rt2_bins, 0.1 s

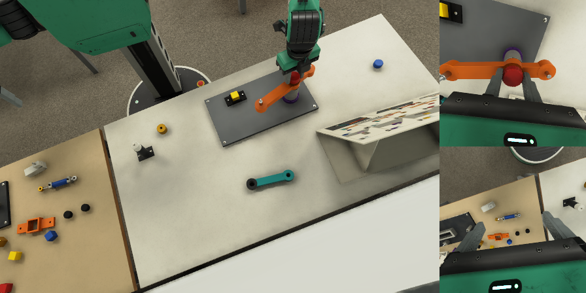R 399 -290 320, 0 0 -100, 0 100 0, 110. L 445 547 137, 0 0 -100, -17 99 0, 36. Camera 899 310 891, -36 -5 -93, 23 96 -14

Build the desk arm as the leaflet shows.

0 128 128 128 128 128 128 0 128 128 128 129 127 119 179
